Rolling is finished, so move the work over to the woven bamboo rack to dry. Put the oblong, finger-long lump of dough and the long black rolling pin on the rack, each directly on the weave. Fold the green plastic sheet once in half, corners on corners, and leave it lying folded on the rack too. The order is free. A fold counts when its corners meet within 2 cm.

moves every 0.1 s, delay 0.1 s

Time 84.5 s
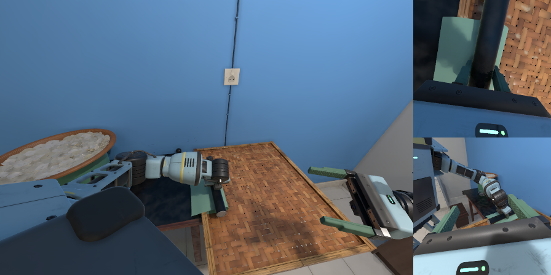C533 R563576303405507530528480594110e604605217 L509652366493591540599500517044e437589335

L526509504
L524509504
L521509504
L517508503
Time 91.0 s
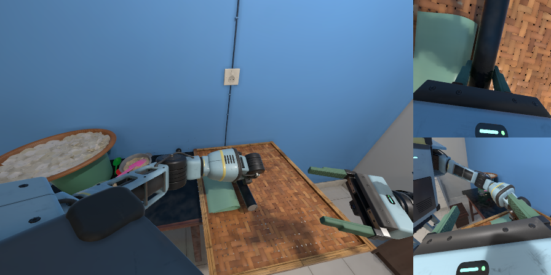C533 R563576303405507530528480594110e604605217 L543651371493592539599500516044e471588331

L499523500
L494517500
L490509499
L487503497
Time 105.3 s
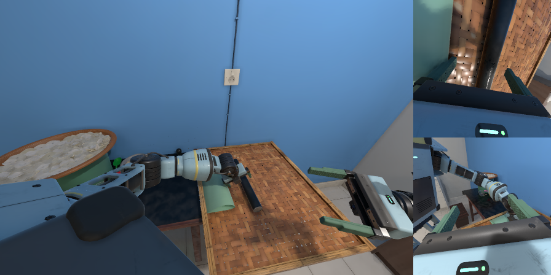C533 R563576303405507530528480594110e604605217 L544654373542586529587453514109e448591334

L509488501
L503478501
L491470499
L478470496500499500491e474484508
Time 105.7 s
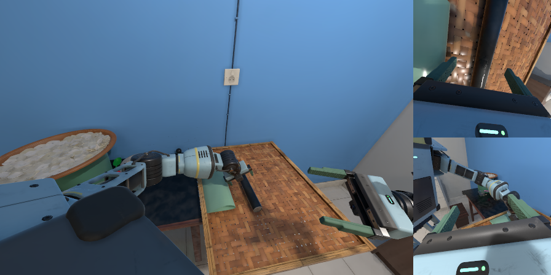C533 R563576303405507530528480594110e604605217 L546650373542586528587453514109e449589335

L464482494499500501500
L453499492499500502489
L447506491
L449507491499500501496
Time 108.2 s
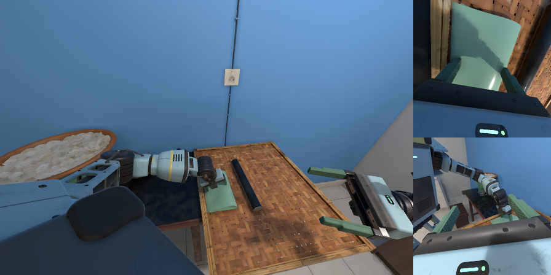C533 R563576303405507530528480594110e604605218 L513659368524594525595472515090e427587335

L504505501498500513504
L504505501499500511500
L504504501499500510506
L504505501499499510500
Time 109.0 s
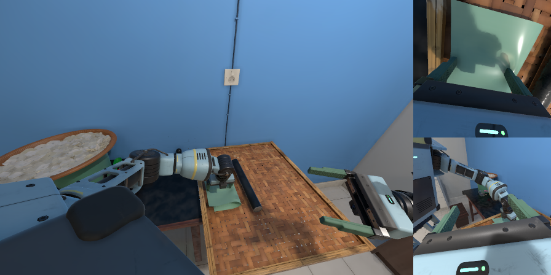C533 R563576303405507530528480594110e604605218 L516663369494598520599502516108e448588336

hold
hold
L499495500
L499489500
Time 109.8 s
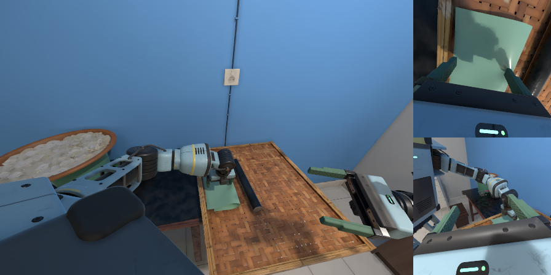C533 R563576303405507530528480594110e604605218 L516655368494598520599502516108e446585337

L532479505502500489500
L541487506502500485500
L545490507503500483500
L545490508503500483500
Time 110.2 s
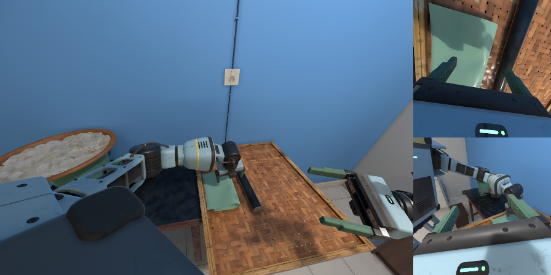C533 R563576303405507530528480594110e604605217 L532645371513596523597483516108e449583338

L543490507503500484500
L542490507503500484500
L533493505502500487500
L522495504502500491500
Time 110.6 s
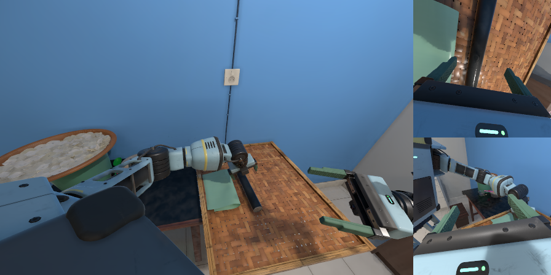C533 R563576303405507530528480594110e604605217 L550641374535590527590460515108e456585336

L511498502
L503499501
hold
L500500500
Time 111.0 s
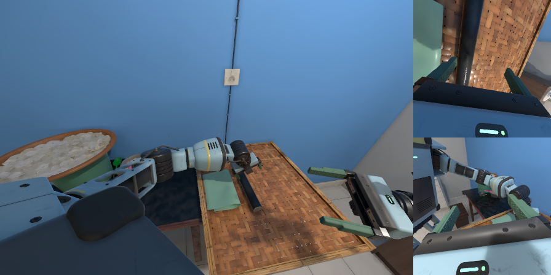C533 R563576303405507530528480594110e604605217 L555640375540587528588455515108e459586335

L500500500
R500503500 L500499500
R500507500e502507500 L500498500e498501504
R500511500e503512500 Le497505507
R500514501499500501500e504516501 L500500500500500500500e496510508
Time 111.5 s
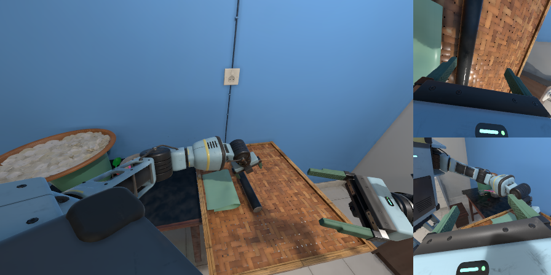C533 R562577302405507530528481594110e604604216 L554638374540587528588455515108e458584335

R500513500e504517502 Le496511508
R500516500e504520501 L500499500e497513508
R500517500e504521502 Le497514508
R500518500e504522502 Le498514508
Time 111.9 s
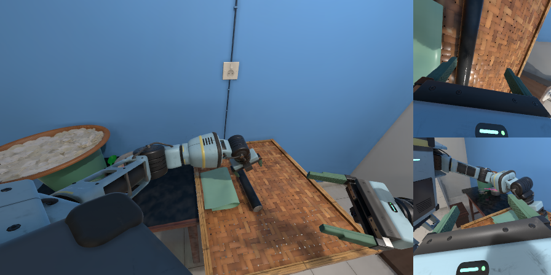C533 R560576299405506530529481594110e603604213 L551629370541587528588454515108e454581335

R500518500e504523501 L501499500e499514508
R500518499e504523501 Le499515507
R500518499e503522501 L500500500e500514506
R500516500e502519502 Le500512505
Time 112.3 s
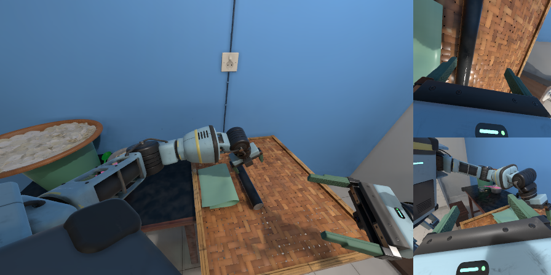C533 R557574295405506530529481594110e602604210 L549619366541587528588454515108e451577335

R500515500e502517501 Le500511504
R500514500500500499500e502514501 L500501500e500510504
R500511500e502511501 Le500508503
R500507500e501508500
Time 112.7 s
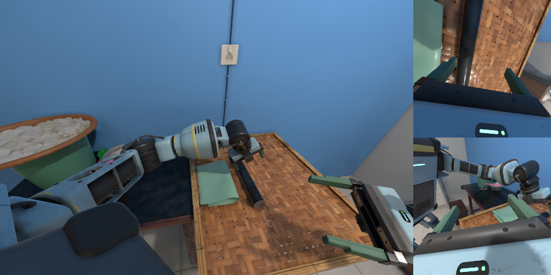C533 R556572293405507530528481594110e601604208 L547612365541587528588454515108e450575335

R500504500501500500500e501505500 L500501500
hold
hold
hold
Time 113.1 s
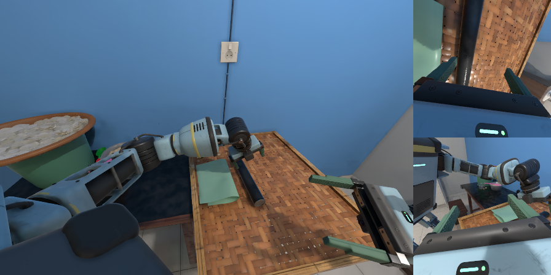C533 R555572292405507530529480594110e602604208 L547609364541587528588454515108e450574335

hold
R498505506497503499500 L494501498502505501500
R497509513494507497495 L488500497504509502500
R496512519492510495500 L482500497505513503500
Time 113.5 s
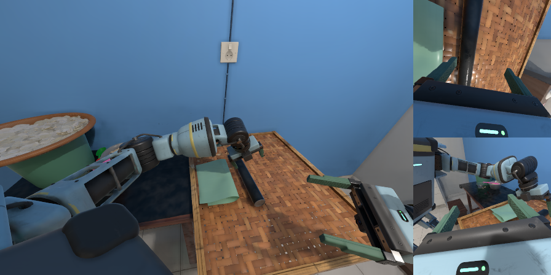C533 R555573294406509533531483593110e602604208 L545609364541587528589455509108e448574335

R496514522491512495494 L479501496506516504500
R496515524490513495500 L477501496507516504500
R496516524490514494497 L477501495507516504500
R496517524490514493500 L477501495507516505500
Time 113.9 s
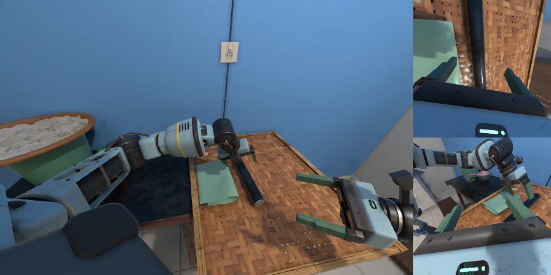C533 R553578303413520545545491589102e603602209 L537609362542586527591460487108e438573336

R496517524489513494497 L477501496507517505500
R496516523489513494500 L478501496507517504500
R497516523490514494496 L478502496507516504500
R497516522490514494500 L477502496507516504500
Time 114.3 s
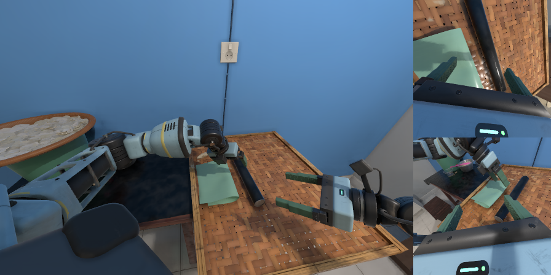C533 R551586313426536557561500579096e604598213 L527610360543586525586469460108e427572335

R497516522490513494497 L477502495507517503500
R497515522490513494500 L478502495507517501500
R497516522490513494497 L478501496507516499500
R497516521490514494500 L479501496507516498500
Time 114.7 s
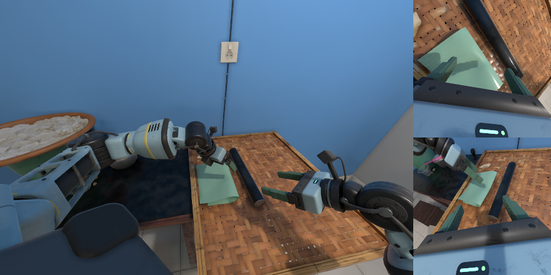C533 R550594324445553564578505563086e603594221 L516611358547585523572478434108e415570333

R497516521490514494496 L478502496508517498496
R497515521490513494500 L478502496508516498500e470489488
R497515521490513494497 L479503495508516497494
R497516521490513494500 L479503495508517497500
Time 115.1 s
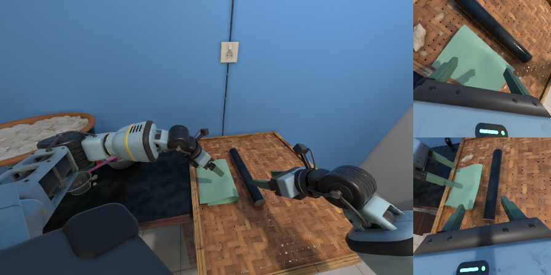C533 R548601334463567564589506545079e598591231 L506611356555581521552486416102e402567328

R497516520490513494497 L478503495508517498500
R497515520490513494500 L478503495508516498500
R498514519490513494500 L479503495507516498500
R498511515492511495500 L483503496506513498500
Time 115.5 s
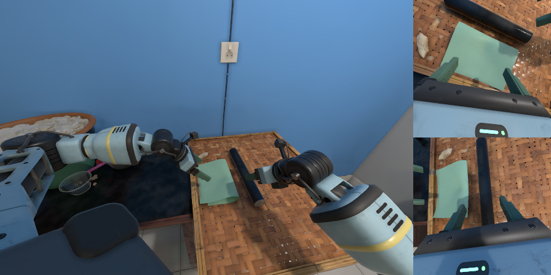C533 R547608343482579558597503526076e589586242 L497613354563576515528495404102e391562321

R498507509495507497500 L488502498504509499503
R499504504497504499500 L493502499502505500500
R500501501499501499503 L498500500501501500495
hold
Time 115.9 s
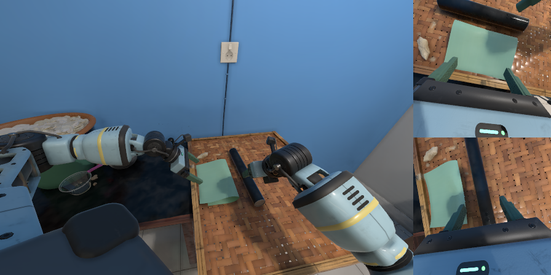C533 R546610347491584553599501516076e582582248 L492614353566575511517500401105e386560318

hold
R500500500500500500496
hold
hold
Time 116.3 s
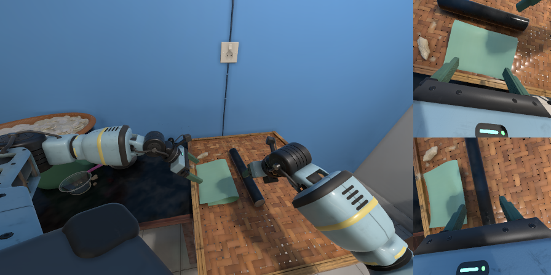C533 R546610347491584554599500516075e582582249 L492613353566575511517500401100e385560317

hold
R500510507500500501497
R499521514500500501494
R498528518
R498529519
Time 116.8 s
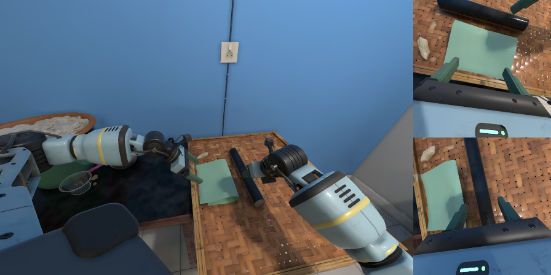C533 R546615350490584553599501516069e579582250 L492613353565575511517500401100e385560318

R498527517
R498523515
R498520513
R498517510
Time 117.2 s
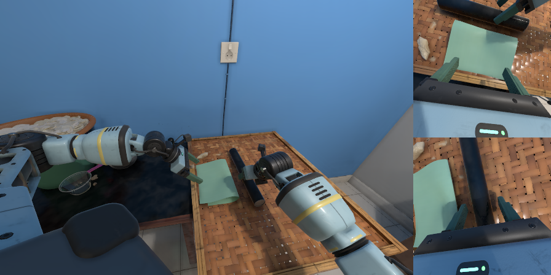C533 R545627357490584553599501517069e571583254 L492613353565575511517500401100e385560318

R499510506
hold
hold
R500499500500500500460
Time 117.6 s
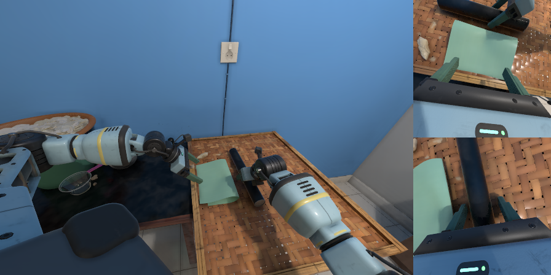C533 R545631360490584553599501517069e566583255 L492613353565575511517500401100e386560317

R500500500500500500460
R500500500500500500460
R500500500500500500460
R500500500500500500490
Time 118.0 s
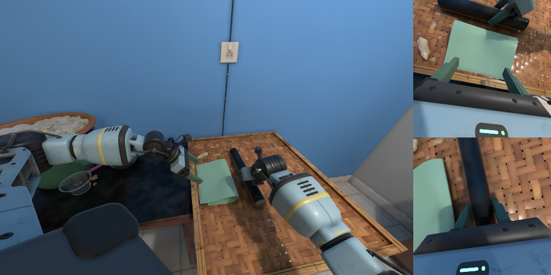C533 R545631360490584554599501517045e566583255 L492613353565575511517500401100e386560317

R500500500500500500490
R499500500500500500490
R493499499
R486498498
R483498497
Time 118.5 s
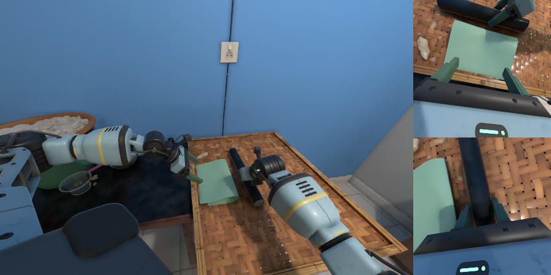C533 R543631360490584553599501517044e566583255 L492614353565575511517500401100e385560317

R483498497
R483499497
R484499498
R484500498
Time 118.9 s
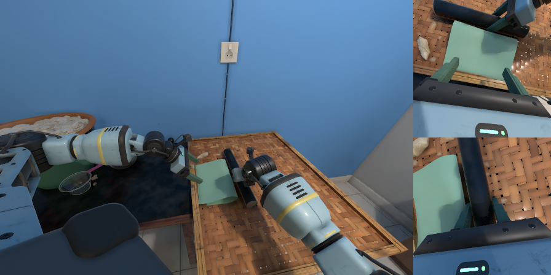C533 R536631359490584553599501517044e564584256 L492613353565575511517500401100e385560317

R484500497
R484499497
R487499498
R492499499
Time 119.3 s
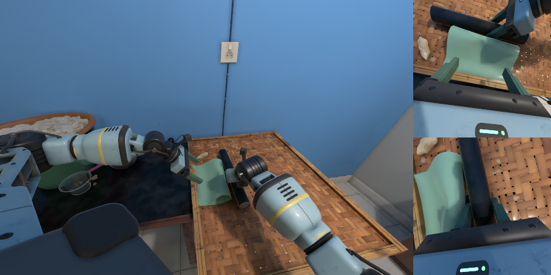C533 R529631358490584554599501517044e561584256 L492613353565575511517500401100e385560317

hold
hold
hold
hold
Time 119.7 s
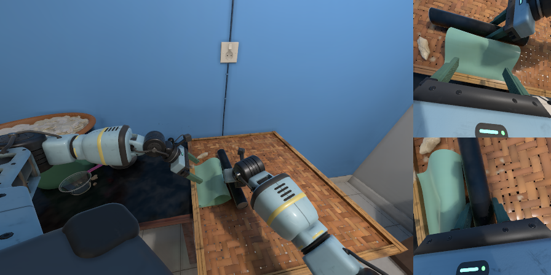C533 R527630357490584553599501517044e561584256 L492613353565575511517500401100e385560317

hold
hold
hold
hold
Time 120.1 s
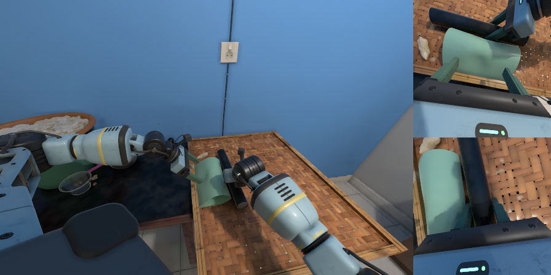C533 R527630357490584553599501517044e561584256 L492613353565575511517500401100e385560317

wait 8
L501510500
L503520501
L503525501500501499500
L504524500
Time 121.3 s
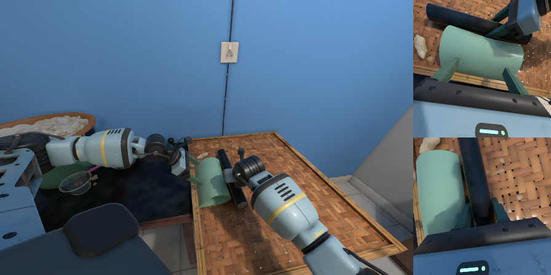C533 R527630357490584553599501517044e561584256 L493618353565575511517500401100e387562318

L504519501
L505514501
L505512501
L505511500
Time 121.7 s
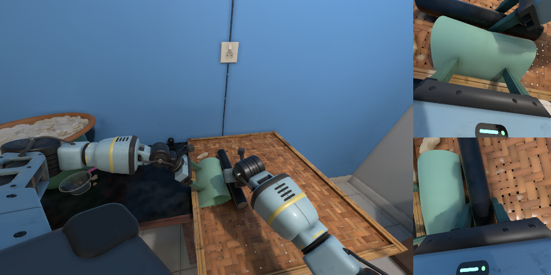C533 R527630357490584553599501517044e561584256 L495627353566574511516500401100e389565319

L505509501
L504508501
hold
hold
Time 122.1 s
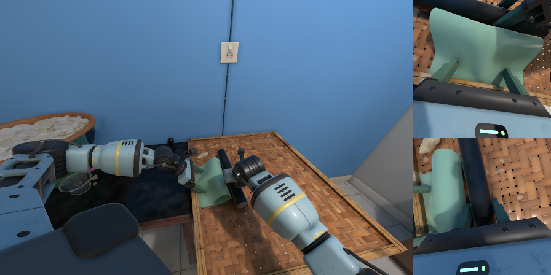C533 R527630357490584553599501517044e561584256 L497631354566574511516500401100e391568321

L500500500
hold
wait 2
L500503499
L500506500
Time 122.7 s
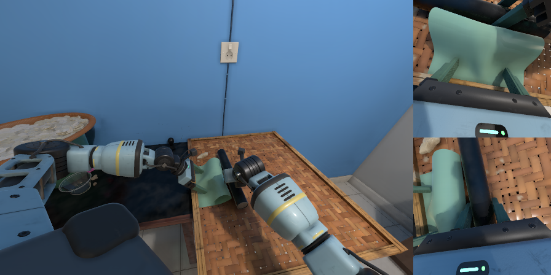C533 R527630357490584553599501517044e561584256 L497631354566574511516500401100e392568321

L500507500
L500509500
R500500500 L500510500
hold
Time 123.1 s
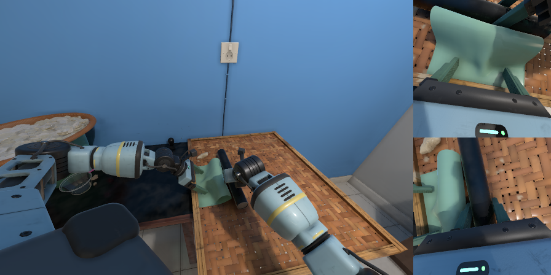C533 R527630358490584554599501517044e561584256 L497632354567573511516500401100e392569321

hold
R507500502
R514499504501500499500 L499511500
R515492504
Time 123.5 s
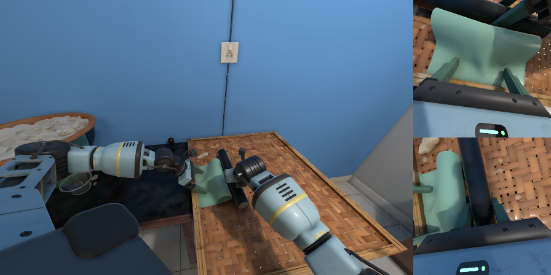C533 R529630358491584554599500517044e561584256 L498632354568573511516500401100e392569321

R510482503
R502468502
R493460500
R475474497
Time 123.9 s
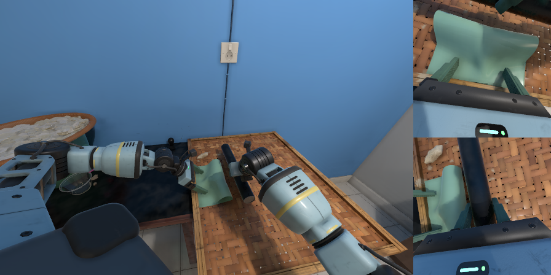C533 R532620358491584554599500517044e565581257 L497632354568573511516500401100e392569321

R461493495
R463506495e486499504
R476513497e491498503
R492518500e497502500
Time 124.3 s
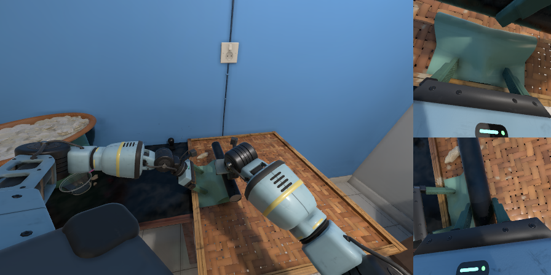C533 R518618356491584554599499517044e560578259 L498632354568573511516500401100e392569321

R504520501 L500511500
R510520502
R511518503
R510516502
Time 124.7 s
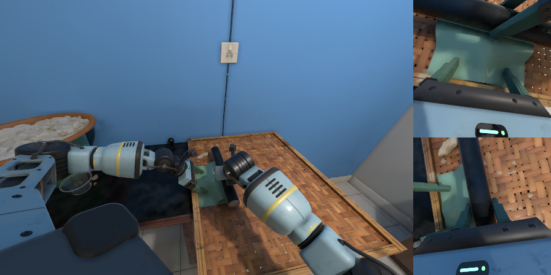C533 R519626356491584554599500517044e560580258 L498632354568573511516500401100e392569321

R508512502
R504508501
R502507501
L499511500
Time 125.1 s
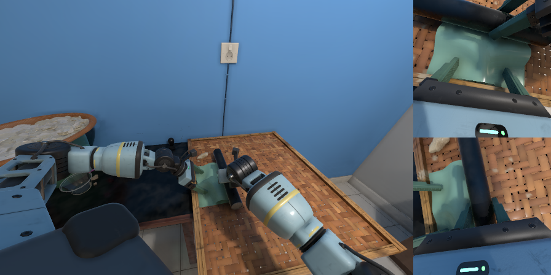C533 R522630357491584554599500517044e560582258 L498632354568573511516500401100e392569321

hold
R500501501
R502502501
R504503501
R506502502
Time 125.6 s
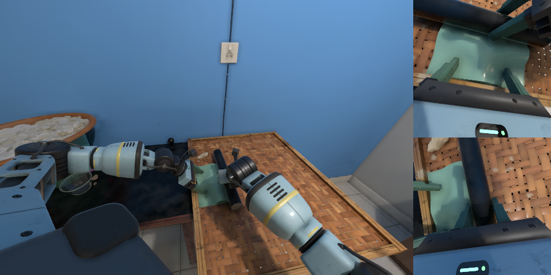C533 R522630357491583554599500517044e560583258 L498632354568573511516500401100e392569321

R506502502
R506503502
R505503502
hold
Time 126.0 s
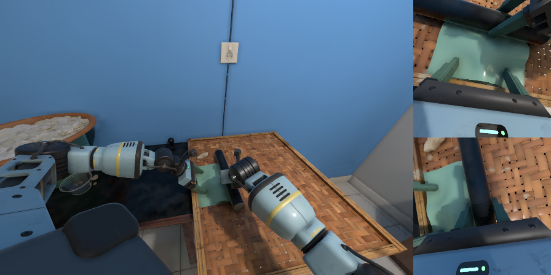C533 R524631357491583554599500517044e561583257 L498632354568573511516500401100e392569321

hold
hold
R500489501
R498478501499500500500
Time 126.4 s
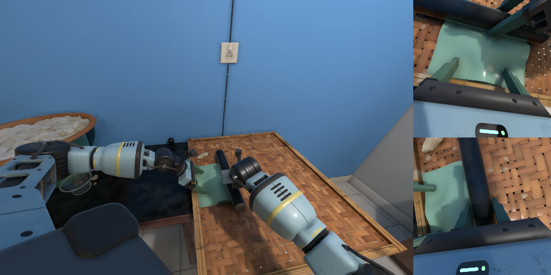C533 R525631357491584554599500517044e561583257 L498632354568573511516500401100e392569321

R488474500
R477478498
R478494497
R486510499e493500502
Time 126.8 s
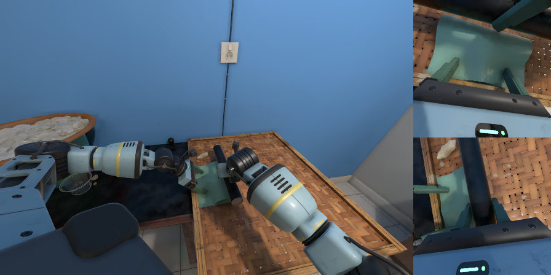C533 R520621356491584553599500517044e560578259 L498632354568573511516500401100e392569321

R495517501e497499501
R501515502500500500500
R505515501
R504514501
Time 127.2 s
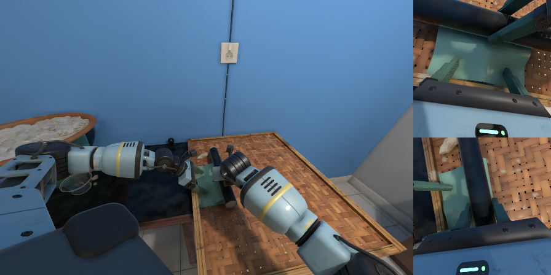C533 R516627356491584553599500517044e558579259 L498632354568573511516500401100e392569321

R503509502
R501503501
hold
hold
hold
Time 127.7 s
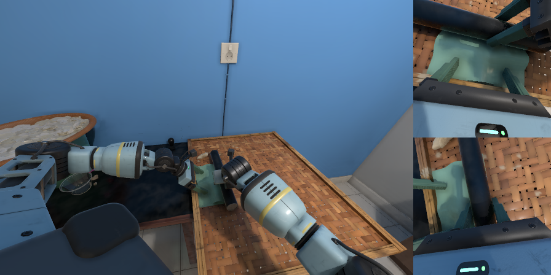C533 R518631356491584553599500517044e558580259 L498632354568573511516500401100e392569321

hold
R501501502
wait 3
R500502501
R500503501
R502504502
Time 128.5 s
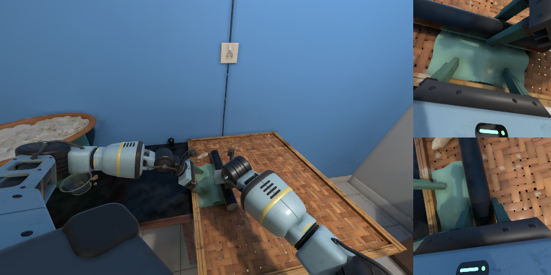C533 R518631356491584553599500517044e558580259 L498632354568573511516500401100e392569321

R505504502
R508504502
R509504502
R509504502
